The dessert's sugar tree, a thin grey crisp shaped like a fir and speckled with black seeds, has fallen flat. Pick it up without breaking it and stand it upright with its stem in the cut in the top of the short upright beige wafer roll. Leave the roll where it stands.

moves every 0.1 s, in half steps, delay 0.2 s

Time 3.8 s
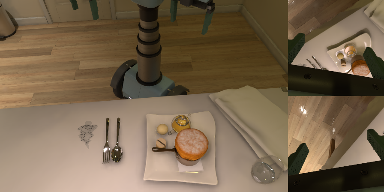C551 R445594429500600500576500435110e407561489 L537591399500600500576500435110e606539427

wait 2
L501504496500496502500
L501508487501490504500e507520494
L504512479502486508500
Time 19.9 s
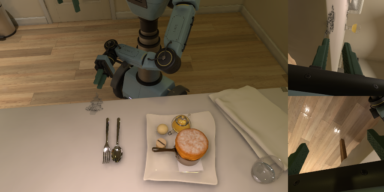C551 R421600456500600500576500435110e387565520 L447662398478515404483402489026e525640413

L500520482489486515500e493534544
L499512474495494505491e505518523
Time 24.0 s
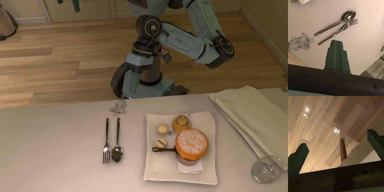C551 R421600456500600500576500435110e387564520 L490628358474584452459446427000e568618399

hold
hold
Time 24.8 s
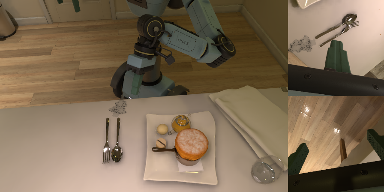C551 R421600456500600500576500435110e387564520 L491628358475585454457447427004e569618399

L484544548470492512500
L484546552466492515506
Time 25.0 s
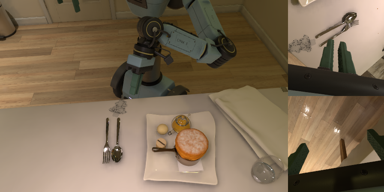C551 R421600456500600500576500435110e387564520 L490631361473581448460442429010e571620400

L483550555466494515500
L481550555466494515503
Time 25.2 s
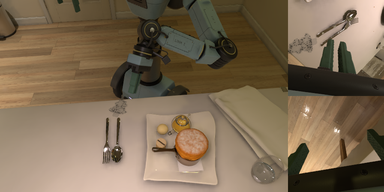C551 R421600456500600500576500435110e387564520 L488636366471574439465432435010e573624403

L479546556466492513500
L481544555466492513503
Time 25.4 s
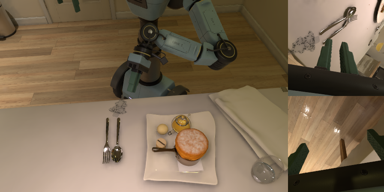C551 R421600456500600500576500435110e387564520 L487641372469563429470423444016e575629406

L481544555466492515500
L483546555466492515503
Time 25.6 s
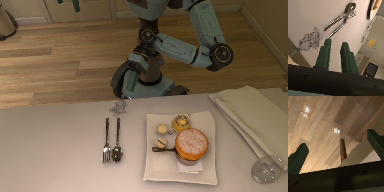C551 R421600456500600500576500435110e387564520 L484647378468552421476415454019e574635410

L484546552466492513500
L484544550466492513500
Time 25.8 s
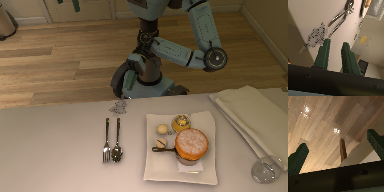C551 R421600456500600500576500435110e387564520 L482651384468540414483408464022e572642415

L485542536468492515500
L490542519470494512500
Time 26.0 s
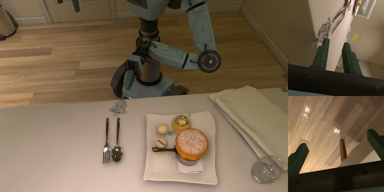C551 R421600456500600500576500435110e387564520 L480657390469527409488404475025e570649420

L492534500477496509500
L491524486485498505494
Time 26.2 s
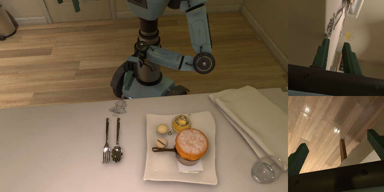C551 R421600456500600500576500435110e387564520 L479661395471514405495401487025e567654425

L491514475493498504500
L492508473498498500495
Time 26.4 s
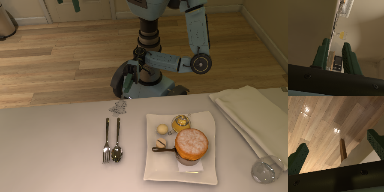C551 R421600456500600500576500435110e387564520 L478665395472504404498400496025e565656428

L492502473500500500500
L493500477
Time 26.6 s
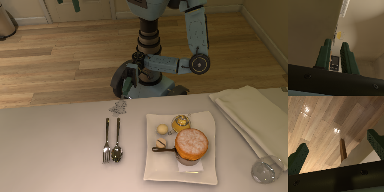C551 R421600456500600500576500435110e387564520 L477667392473500404500400500019e564656428

L497500484
L498500490
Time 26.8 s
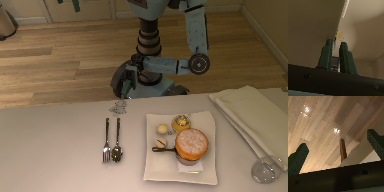C551 R421600456500600500576500435110e387564520 L476668390473500404500400500014e563656427

hold
L500500500500500500503
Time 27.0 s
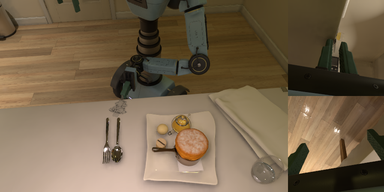C551 R421600456500600500576500435110e387564520 L475668388473500404500400500014e563656426

hold
L500500500500500500496
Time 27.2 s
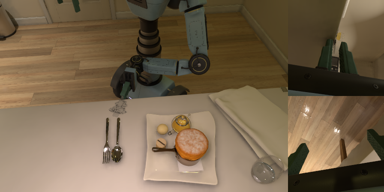C551 R421600456500600500576500435110e387564520 L475668387473500404500400500014e563655426

hold
hold
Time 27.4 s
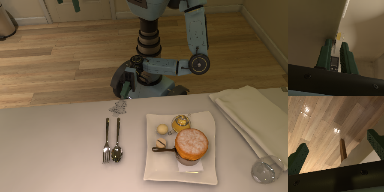C551 R421600456500600500576500435110e387564520 L475668387473500404500400500017e563655426

hold
L500500500500500500497
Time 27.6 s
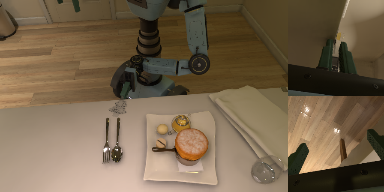C551 R421600456500600500576500435110e387564520 L475668387473500404500400500013e563655426

hold
L500500500500500500497
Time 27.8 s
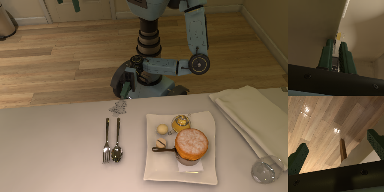C551 R421600456500600500576500435110e387564520 L475668387473500404500400500013e563655426

hold
L500500500500500500497
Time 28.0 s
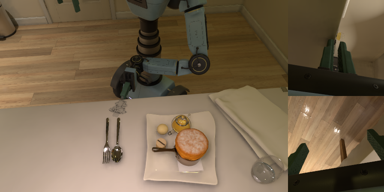C551 R421600456500600500576500435110e387564520 L475668387473500404500400500010e563655426

hold
hold
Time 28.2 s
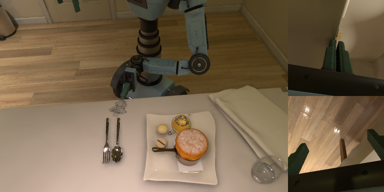C551 R421600456500600500576500435110e387564520 L475668387473500404500400500004e563655426

hold
L500494500
L502488500502500500509
